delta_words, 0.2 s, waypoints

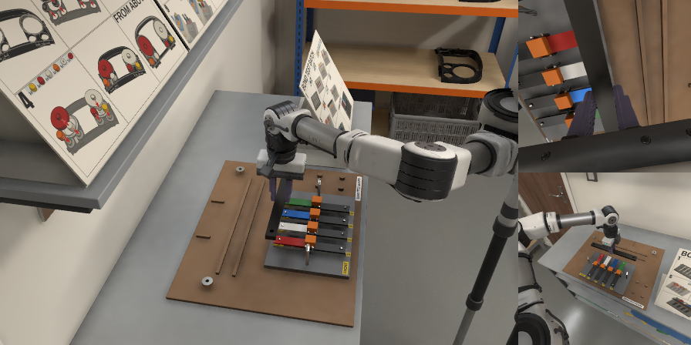R 37 799 960, -1 100 0, -98 -1 20, 25. Base. Camera 915, -1 60 80, 100 2 0

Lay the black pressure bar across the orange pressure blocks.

R right 47 down 3 near 9 tipaway 0 close 10 B500500500
